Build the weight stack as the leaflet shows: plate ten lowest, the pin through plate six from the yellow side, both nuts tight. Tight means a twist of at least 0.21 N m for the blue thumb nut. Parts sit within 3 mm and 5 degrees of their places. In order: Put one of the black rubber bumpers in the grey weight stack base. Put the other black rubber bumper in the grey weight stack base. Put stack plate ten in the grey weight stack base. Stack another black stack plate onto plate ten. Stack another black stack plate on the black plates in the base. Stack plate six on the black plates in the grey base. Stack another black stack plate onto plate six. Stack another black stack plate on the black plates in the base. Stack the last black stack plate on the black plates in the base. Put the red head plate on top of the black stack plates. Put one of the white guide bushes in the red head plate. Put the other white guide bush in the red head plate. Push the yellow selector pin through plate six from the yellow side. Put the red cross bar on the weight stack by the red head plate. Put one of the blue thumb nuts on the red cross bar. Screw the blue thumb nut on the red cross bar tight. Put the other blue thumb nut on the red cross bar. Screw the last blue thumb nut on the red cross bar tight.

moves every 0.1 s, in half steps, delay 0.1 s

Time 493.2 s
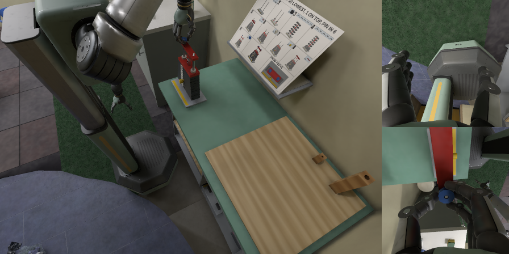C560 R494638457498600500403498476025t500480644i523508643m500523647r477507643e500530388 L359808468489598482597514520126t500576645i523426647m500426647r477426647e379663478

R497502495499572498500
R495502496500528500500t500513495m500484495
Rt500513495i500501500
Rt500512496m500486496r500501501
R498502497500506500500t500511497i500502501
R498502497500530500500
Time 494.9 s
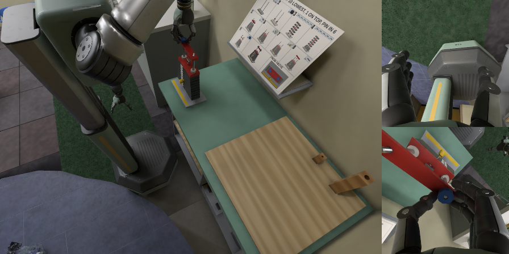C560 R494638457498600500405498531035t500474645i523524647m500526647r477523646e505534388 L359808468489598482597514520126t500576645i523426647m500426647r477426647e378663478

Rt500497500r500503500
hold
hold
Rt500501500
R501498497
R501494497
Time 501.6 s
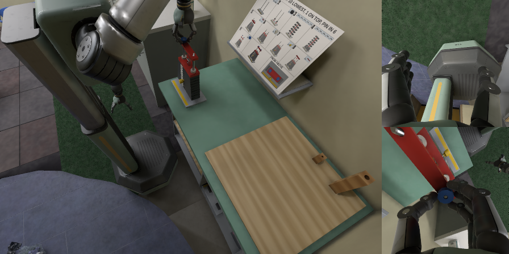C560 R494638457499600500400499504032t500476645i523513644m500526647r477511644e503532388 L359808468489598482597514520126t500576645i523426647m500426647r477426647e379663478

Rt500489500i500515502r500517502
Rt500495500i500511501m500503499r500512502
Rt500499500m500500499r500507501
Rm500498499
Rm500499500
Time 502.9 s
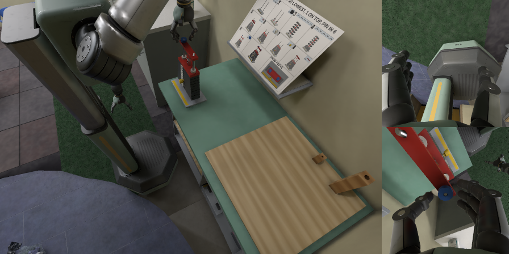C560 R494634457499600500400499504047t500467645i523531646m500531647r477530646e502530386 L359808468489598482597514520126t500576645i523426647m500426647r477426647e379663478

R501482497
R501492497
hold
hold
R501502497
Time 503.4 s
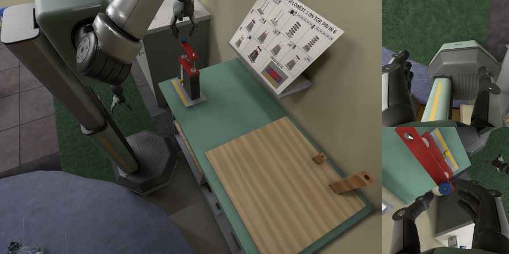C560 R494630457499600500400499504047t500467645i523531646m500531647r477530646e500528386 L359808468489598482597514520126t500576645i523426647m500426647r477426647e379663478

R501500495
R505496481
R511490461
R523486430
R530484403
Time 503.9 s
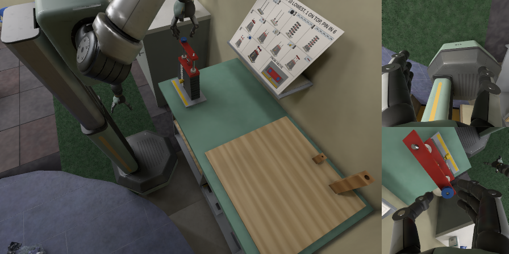C560 R496628449499600500400499504047t500467645i523531646m500531647r477530646e503525378 L359808469489598482597514520126t500576645i523426647m500426647r477426647e379663478

R534494386e521474403
R535506383e519482404
R534522386e521494410
R536536392499500498500e519504416
R534548398e520512425
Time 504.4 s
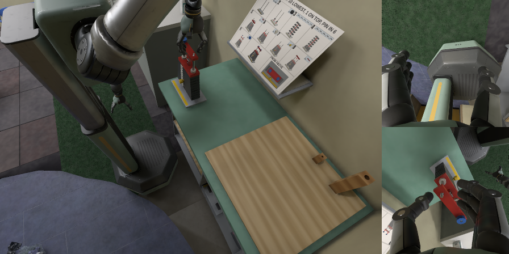C560 R505631418499600501400499504047t500467645i523531646m500531647r477530646e511523351 L359808468489598482597514520126t500576645i523426647m500426647r477426647e379663478

R533554403499500498500e523522430
R533558408e538546423
R532560410e549574415
R532562410e548590408
R531560416501500497500e533588412
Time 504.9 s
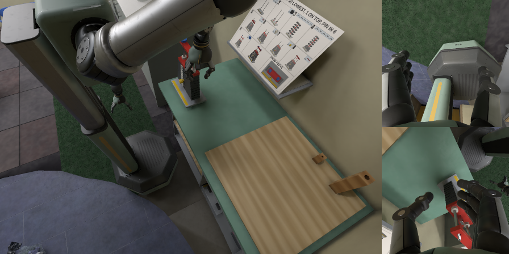C560 R514646394500600500400500504047t500467645i523531646m500531647r477530646e522540329 L359808468489598482597514520126t500576645i523426647m500426647r477426647e379663478

R522546435e515560435
R513530460
R508516481
hold
hold
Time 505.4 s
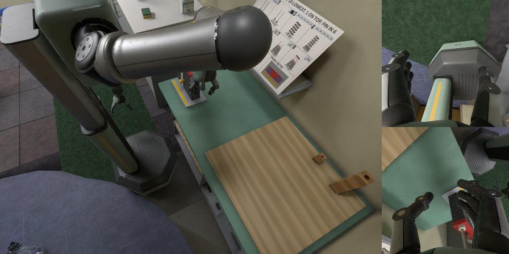C560 R517653384501600501400501504047t500467645i523531646m500531647r477530646e524549318 L359808468489598482597514520126t500576645i523426647m500426647r477426647e379663477

hold
B500499500
B500491500
B501476500
B502460501
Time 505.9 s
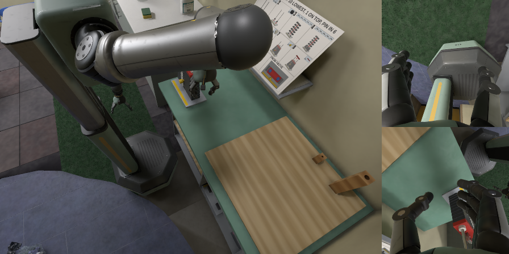C560 R518653381501600500400501504047t500467645i523531646m500531647r477530646e526549314 L360809465490598482597514520126t500576645i523426647m500426647r477426647e381663474

R510506485501500502500 B502450502
B502449501
B502456501
B502468501
B501485501
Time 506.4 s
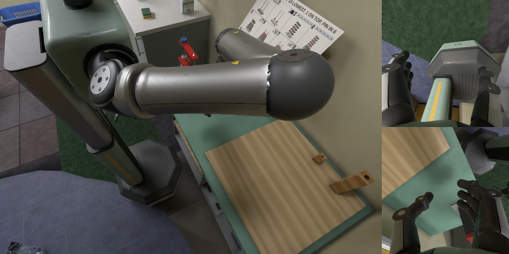C560 R532654357500600501400500503047t500467645i523531646m500531647r477530646e538549294 L373807442489598483597514521126t500576645i523426647m500426647r477426647e392663452

hold
hold
hold
hold
hold
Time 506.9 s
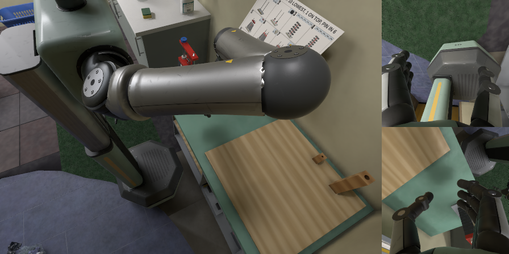C560 R532654359500600500400500503047t500467645i523531646m500531647r477530646e539549295 L373808443489598482597514520126t500576645i523426647m500426647r477426647e393663452

hold
hold
hold
hold
R513510490
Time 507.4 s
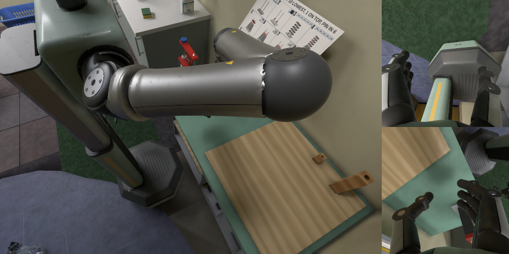C560 R531653358501600500400501503047t500467645i523531646m500531647r477530646e539549294 L372808442490598483597514520126t500576645i523426647m500426647r477426647e393663452

R522518475500502500500e496524458
R537530450500508500500e492544432
R551540425500516500500
R558546409499528498500
R560550406499540498500
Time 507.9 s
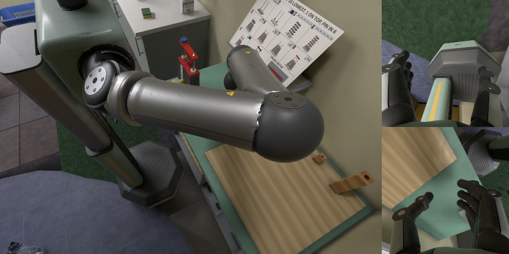C560 R542661342501600500401501515047t500467645i523531646m500531647r477530646e536560277 L373808442490598483597514520126t500576645i523426647m500426647r477426647e393663451

R561550407499544498500e458558411
R561548407499546498500
R559546408499546498500e453554430
R560546406501546497500
R560546406501546497500
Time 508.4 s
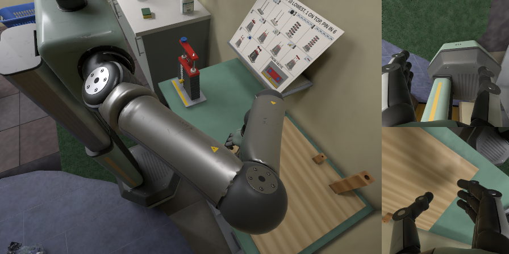C560 R558674316502600500416501555047t500467645i523531646m500531647r477530646e526575259 L373808442489598483597514520126t500576645i523426647m500426647r477426647e392663452

R558546407499546498500
R556546408499546498500
R556546410500546496500e472530473
R553542410500544496500e475526478 Le496496505
R551540406501544497500
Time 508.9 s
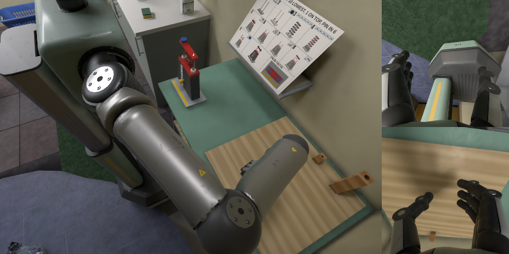C560 R572685290503600499447502585047t500467645i523531646m500531647r477530646e520582252 L373808443489598483597514520126t500576645i523426647m500426647r477426647e392663453

R547540404501544497500
R537538403501542497500
R529534401501542497500
R522530398501542497500
R518530394501544497500
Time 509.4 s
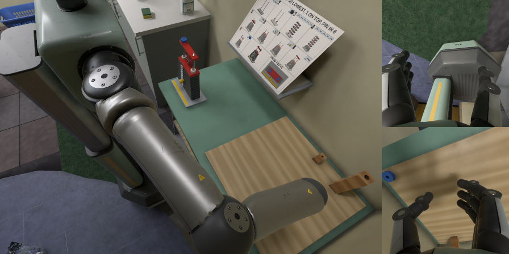C560 R582694262505600499485502599047t500467645i523531646m500531647r477530646e518585251 L373808442489598483597514520126t500576645i523426647m500426647r477426647e393663452

R512528392501544497500
R509528387501546497500
R506526386501544497500
R505522404501534497500
R503516428501524497500
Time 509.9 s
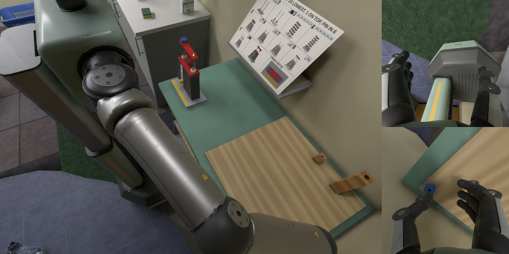C560 R584701232506600499524500597047t500467645i523531646m500531647r477530646e520590253 L373808442490598483597514520126t500576645i523426647m500426647r477426647e393663452

R503510458499512498500
R501506483
hold
R501502502500500500500
hold
hold
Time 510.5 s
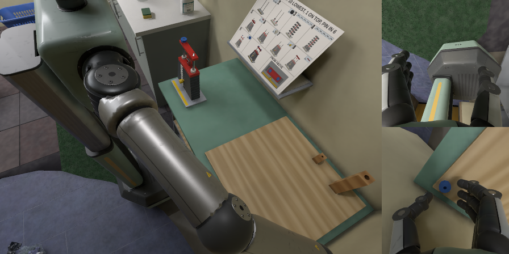C560 R584702227507600498529500596047t500467645i523531646m500531647r477530646e521591254 L373808442490598483597514520126t500576645i523426647m500426647r477426647e393663452

hold
hold
R502502503
R501502506
hold
R502502503
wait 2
R504510500498502501500
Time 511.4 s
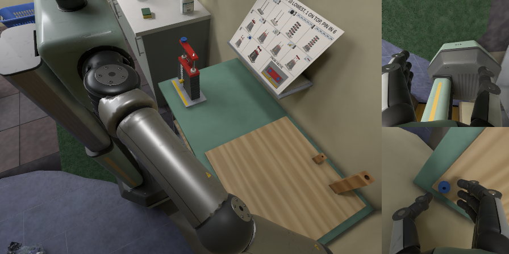C560 R584702227507600498529500596047t500467645i523531646m500531647r477530646e521591254 L373808442489598483597514520126t500576645i523426647m500426647r477426647e393663452

R506518499
R509530499500504500500
R511538498500504500500
R507538500
R504534500498502501500
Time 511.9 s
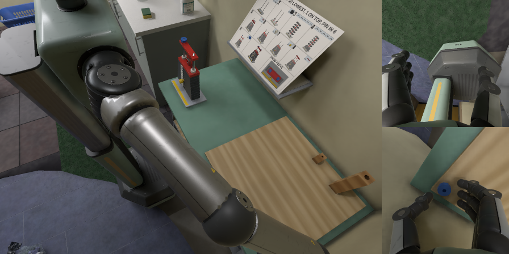C560 R586708227506600498531500595047t500467645i523531646m500531647r477530646e525597259 L373808442489598483597514520126t500576645i523426647m500426647r477426647e393663452

R502524499
R503514501t500502500i500499500m500498500r500498500
Rt500505500i500495500m500495500r500495500
Rt500508500i500492500m500492500r500492500
Rt500511500i500489500m500490500
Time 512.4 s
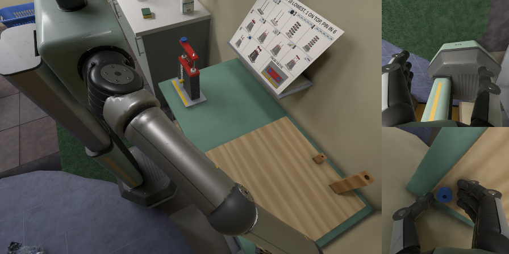C560 R586712226506600497532501595042t500469645i523528646m500529647r477528646e526600261 L373808442490598483597514520126t500576645i523426647m500426647r477426647e393663452

Rt500505500i500496500m500495500r500495500
Rt500505500i500496500m500495500r500495500
Rt500502499i500501500m500499499r500499500
Rt500506498i500498499m500497499r500499499
Rt500510497i500496499m500495498r500497499
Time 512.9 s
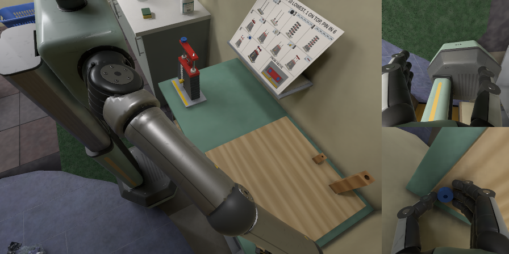C560 R586712226506600497532501595029t500476645i523521646m500523647r477521646e526600261 L373808442489598483597514520126t500576645i523426647m500426647r477426647e393663452

Rm500493498
Rt500509497i500496499m500491498r500496499
Rt500508498m500489498
Ri500498500
Rm500488497
